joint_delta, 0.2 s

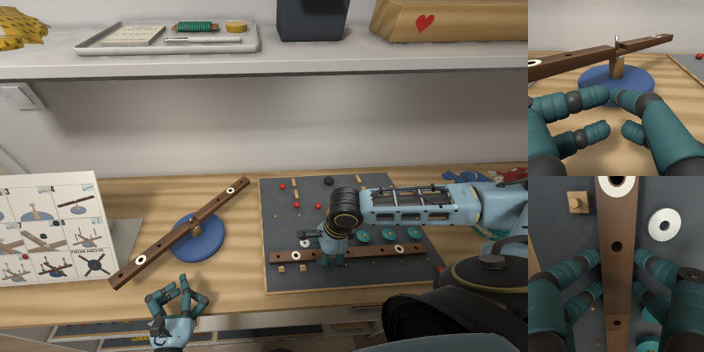R joints 38 84 -72 131 62 -68 72, 304 -301 27, 0 1 -100, 94 -35 0, 28, tips 19 -21 131, 19 23 131, -19 23 131, -19 -21 131. L joints -44 3 -18 116 -19 14 98, 375 70 72, 94 -34 -5, -34 -94 0, 0, tips 1 0 132, 19 -13 106, -19 -13 105, -19 13 105. Torso joints 723. Base. Head -24 46. Camera 124 -34 624, 64 -28 -72, -41 -91 0

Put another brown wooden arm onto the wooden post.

R500500500500500500500481t500523489i500464481m500466483r500534482 L500500500500500500500501t500500500i500500500m500500500r500500500 B500500500
